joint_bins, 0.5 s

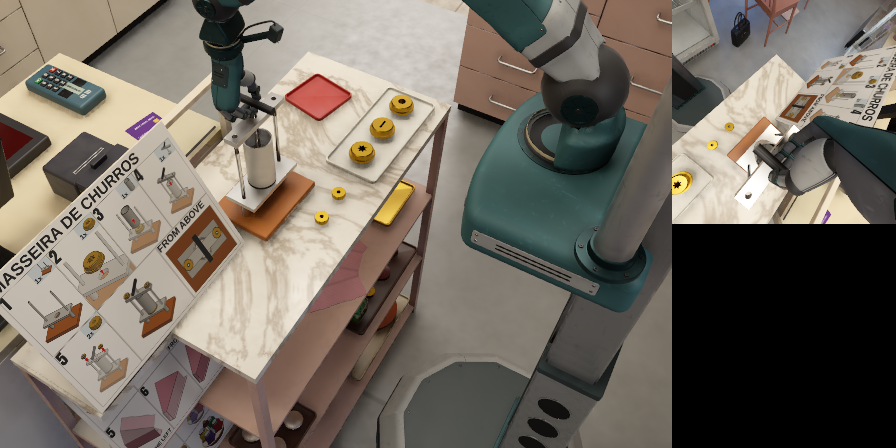R joints -11 44 87 49 -78, 591 68 278, -2 -60 -80, 2 80 -60, 9, tips 15 35 124, 21 59 126, 4 59 125. Torso joints 938. Base. Camera -27 812 1135, 32 -53 -78, -86 -51 0

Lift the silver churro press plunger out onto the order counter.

128 119 125 139 128 0 128 128 128 128 128 128 128 128 128 128 128 128 128
